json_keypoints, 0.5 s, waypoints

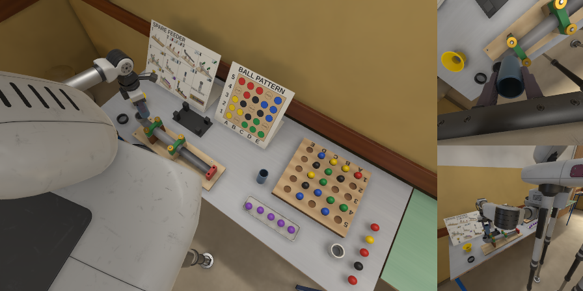R 546 235 1000, 0 -1 -100, -63 -78 1, 38. Base. Camera 129 -273 1770, 42 18 -89, 37 -93 -1
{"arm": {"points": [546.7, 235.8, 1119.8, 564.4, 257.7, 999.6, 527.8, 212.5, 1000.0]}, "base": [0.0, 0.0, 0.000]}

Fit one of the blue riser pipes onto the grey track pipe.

{"arm": {"points": [539.3, 275.9, 1105.9, 544.0, 284.5, 985.9, 533.9, 267.0, 986.0]}, "base": [0.2, -0.3, 0.000]}
